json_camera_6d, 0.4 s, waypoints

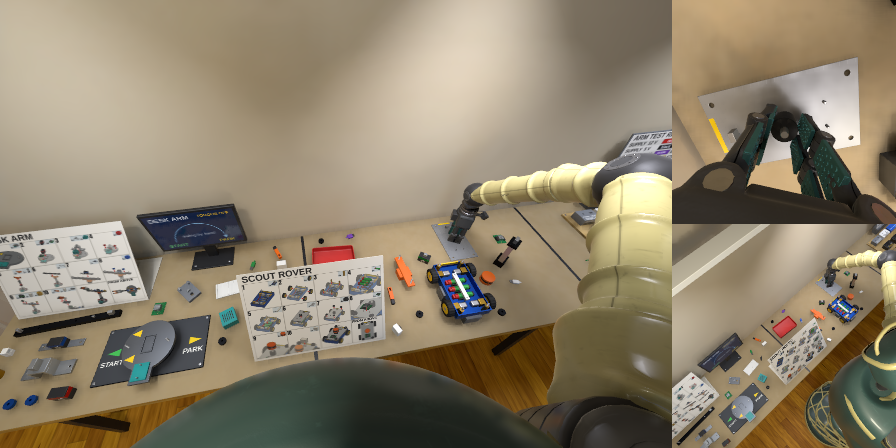R 509 49 1137, 0 67 74, -34 70 -63, 30. Base. Camera 1674, 0 -67 -74
{"arm": {"position": [0.509, 0.049, 1.137], "rotation": [0.940, 0.255, -0.227, -0.342, 0.695, -0.632], "gripper": 0.030}, "base": [0.000, 0.000, 0.000]}

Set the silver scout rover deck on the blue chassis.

{"arm": {"position": [0.509, 0.036, 1.124], "rotation": [0.940, 0.254, -0.228, -0.342, 0.695, -0.633], "gripper": 0.000}, "base": [0.000, 0.000, 0.000]}
